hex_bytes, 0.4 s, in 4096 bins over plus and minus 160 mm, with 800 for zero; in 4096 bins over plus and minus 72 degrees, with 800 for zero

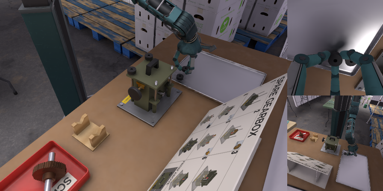R 192 535 712, 0 100 0, -74 0 -68, 24, tips 0 -20 151, 18 10 152, -17 10 151. Base. Camera 571, 1 70 71, 100 -1 0

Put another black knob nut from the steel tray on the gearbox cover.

84D8A04F57FA7FB84AEFE8007F380A7FF80D80A7FB80E80E800800800
